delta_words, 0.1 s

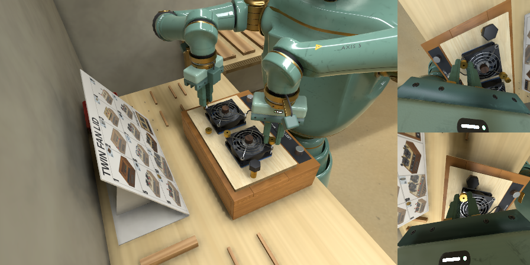R -11 484 609, 0 100 0, 66 0 76, 17. L 149 483 445, 0 100 0, -97 0 23, 17. Base. Camera 660, -5 71 70, 100 6 0

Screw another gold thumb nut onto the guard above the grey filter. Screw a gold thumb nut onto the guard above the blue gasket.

R right 1 down 2 near 2 close 17 L right 2 down 2 near 3 close 17 B500500500
